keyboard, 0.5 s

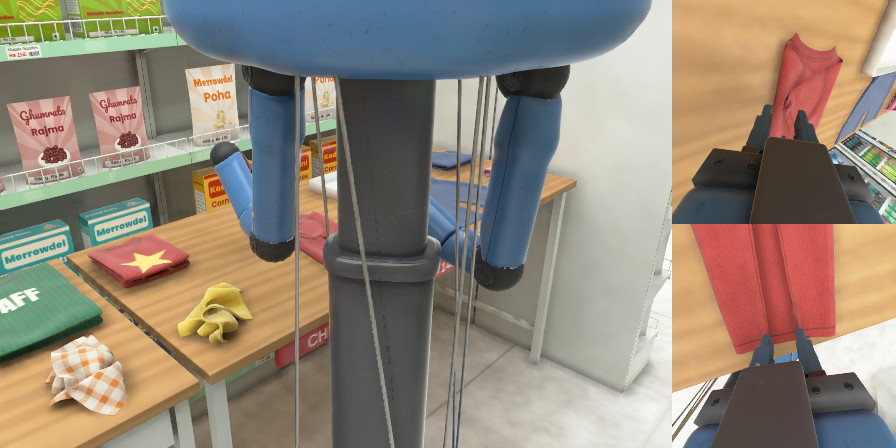R 89 604 1204, -4 98 18, 82 -7 57, 34. L -183 576 1410, 43 83 35, 69 -55 47, 34. Base. Camera 1454, -1 40 92, 100 1 0

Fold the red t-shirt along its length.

R> a4 r34 s1 k1 j4 L> a10 r26 s15 k2 q2 j7
